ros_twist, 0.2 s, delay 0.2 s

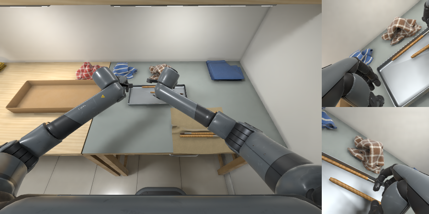R 658 -40 46, 0 0 -100, 97 -23 0, 9, tips 17 28 107, 25 64 109, 6 44 75, -13 40 66. L 611 192 80, 0 0 -100, -100 0 0, 20, tips 17 -29 123, 25 -65 125, 6 -65 124, -13 -40 66. Base. Head 0 54. Camera 123 0 629, 58 0 -81, 0 -100 0

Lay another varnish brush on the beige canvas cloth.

right_twist: {linear: {x: 0.000, y: 0.000, z: 0.000}, angular: {x: 0.00, y: 0.00, z: 0.00}}
right_gripper: {position: 0.009}
right_thumb: {thumb_x: 0.000, thumb_y: 0.000, thumb_z: 0.000}
right_index: {index_x: 0.000, index_y: 0.000, index_z: 0.000}
right_middle: {middle_x: 0.000, middle_y: 0.000, middle_z: 0.000}
right_ring: {ring_x: 0.000, ring_y: 0.000, ring_z: 0.000}
left_twist: {linear: {x: 0.000, y: 0.000, z: 0.000}, angular: {x: 0.00, y: 0.00, z: 0.00}}
left_gripper: {position: 0.020}
left_thumb: {thumb_x: 0.000, thumb_y: 0.000, thumb_z: 0.000}
left_index: {index_x: 0.000, index_y: 0.000, index_z: 0.000}
left_middle: {middle_x: 0.000, middle_y: 0.000, middle_z: 0.000}
left_ring: {ring_x: 0.000, ring_y: 0.000, ring_z: 0.000}
cmd_vel: {linear: {x: 0.000, y: 0.000}, angular: {z: 0.00}}
head: {pan: 0.00, tilt: 0.00}
